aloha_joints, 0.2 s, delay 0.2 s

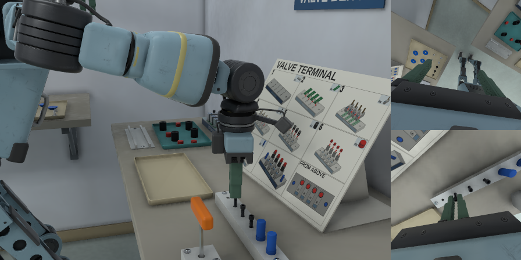R joints 111 98 -104 93 -91 75 -154, 329 -639 60, 0 0 -100, -50 -87 0, 9. L joints 10 127 45 121 -45 92 -129, 330 279 390, 0 0 -100, 0 -100 0, 110. Torso joints 443. Base. Camera -84 -1206 381, 48 83 -28, 87 -50 -1
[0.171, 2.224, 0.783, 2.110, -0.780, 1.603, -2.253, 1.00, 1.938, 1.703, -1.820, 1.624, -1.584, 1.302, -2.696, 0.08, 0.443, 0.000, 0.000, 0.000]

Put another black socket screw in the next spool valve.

[0.171, 2.224, 0.782, 2.110, -0.780, 1.603, -2.254, 1.00, 1.989, 1.706, -1.615, 1.767, -1.579, 1.554, -2.565, 0.00, 0.443, 0.000, 0.000, 0.000]
